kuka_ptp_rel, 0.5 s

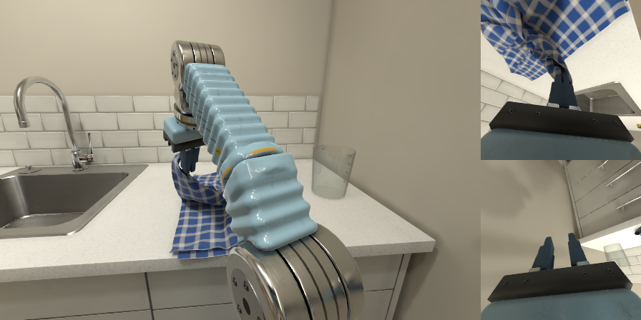R joints -37 10 35 83 -23 69 16, 306 139 990, 37 53 -76, -82 58 0, 30. L joints 86 -19 -27 53 -1 97 11, -100 556 1054, -19 44 -88, -83 -55 -9, 2. Torso joints 254. Camera -21 94 1204, 9 95 -29, 100 -9 0

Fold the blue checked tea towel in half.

L: PTP_REL {A1 -2.36, A2 -7.88, A3 2.88, A4 15.14, A5 -6.21, A6 0.92, A7 -14.47}
L: GRIP(0.2)
